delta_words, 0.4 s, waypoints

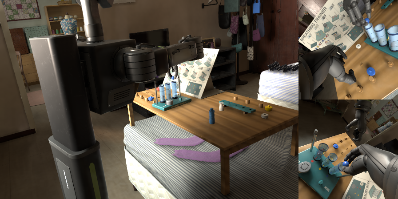R 101 330 1364, 0 100 -1, -70 1 72, 16, tips 13 25 105, 20 54 105, 5 54 105, -8 34 53, -18 33 48. L -35 347 1450, 0 100 0, -92 0 -40, 24, tips 13 -14 90, 13 -64 91, 5 -37 62, -8 -34 56, -18 -33 50. Base. Camera 698, -3 31 95, 99 10 0

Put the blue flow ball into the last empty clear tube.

R down 2 away 1 tipaway 0 close 4t499503499i500499499m500499500r500500500l500500500 L near 1 tipaway 0 close 1t500501500i500500500m500500500r500500500l500500500 B500500500
